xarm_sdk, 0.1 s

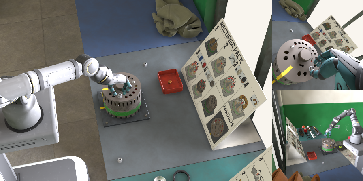R 431 -49 145, 0 0 -100, 100 7 0, 22, tips 13 22 105, 20 56 105, 6 56 105. Base. Camera 315 -1001 1279, 12 64 -76, 98 -21 -2
arm.set_servo_cartesian([431.3, -48.9, 145.3, -179.7, 0.0, 94.3])
arm.set_gripper_position(228)
arm.move_thumb(12.6, 22.1, 104.7)
arm.move_index(20.4, 56.3, 105.1)
arm.move_middle(5.6, 56.3, 104.9)
base.move(0.0, 0.0, 0.0)

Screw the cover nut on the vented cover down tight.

arm.set_servo_cartesian([432.0, -49.5, 144.1, -179.8, 0.0, 123.3])
arm.move_thumb(12.8, 22.6, 104.3)
arm.move_index(19.7, 57.0, 104.4)
